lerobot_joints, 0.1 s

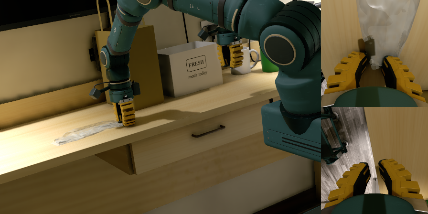R joints -52 58 -52 96 30 50 84, 559 -30 122, 0 0 -100, 100 0 0, 18. L joints 13 56 -1 72 -25 49 86, 654 312 13, 1 0 -100, 99 -10 1, 28. Torso joints 22. Camera -754 952 444, 85 -46 -26, -50 -85 -14
{"right_j1.pos": -51.7, "right_j2.pos": 58.1, "right_j3.pos": -51.6, "right_j4.pos": 96.2, "right_j5.pos": 30.0, "right_j6.pos": 49.5, "right_j7.pos": 83.9, "right_grip.pos": 20, "left_j1.pos": 13.2, "left_j2.pos": 56.4, "left_j3.pos": -1.0, "left_j4.pos": 72.2, "left_j5.pos": -25.0, "left_j6.pos": 48.8, "left_j7.pos": 86.5, "left_grip.pos": 33, "t1.pos": 22.1}

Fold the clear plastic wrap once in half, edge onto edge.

{"right_j1.pos": -51.6, "right_j2.pos": 58.1, "right_j3.pos": -51.5, "right_j4.pos": 96.1, "right_j5.pos": 30.0, "right_j6.pos": 49.6, "right_j7.pos": 84.0, "right_grip.pos": 18, "left_j1.pos": 13.3, "left_j2.pos": 56.7, "left_j3.pos": -0.9, "left_j4.pos": 72.0, "left_j5.pos": -24.9, "left_j6.pos": 48.9, "left_j7.pos": 86.3, "left_grip.pos": 31, "t1.pos": 22.0}
